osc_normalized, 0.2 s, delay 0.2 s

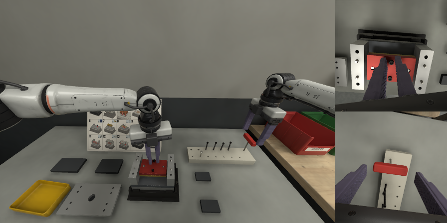R 565 -417 151, 0 0 -100, -100 2 0, 97. L 440 51 139, 0 0 -100, 19 -98 0, 17. Base. Camera 160 -1 527, 86 -1 -51, -1 -100 0

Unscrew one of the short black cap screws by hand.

[0.000, 0.000, 0.000, 0.000, 0.000, 0.000, -0.52, 0.003, 0.003, -0.004, -0.002, -0.002, -0.593, 0.74, 0.000, 0.000, 0.000]
